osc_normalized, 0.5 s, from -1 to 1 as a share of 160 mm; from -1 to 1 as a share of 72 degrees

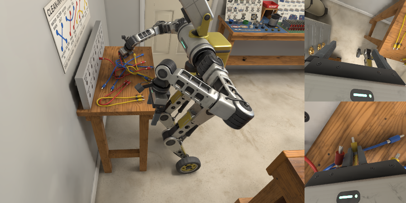R 446 -409 811, 39 -44 -81, -75 -66 0, 16. L 338 379 1011, 19 0 -98, 0 -100 0, 110. Base. Camera 442 920 1590, -14 -71 -69, -99 15 4

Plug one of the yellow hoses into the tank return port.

[0.145, -0.127, 0.228, 0.033, 0.039, 0.185, 1.00, 0.000, 0.000, 0.000, 0.000, 0.000, 0.000, -1.00, 0.000, 0.000, 0.000]
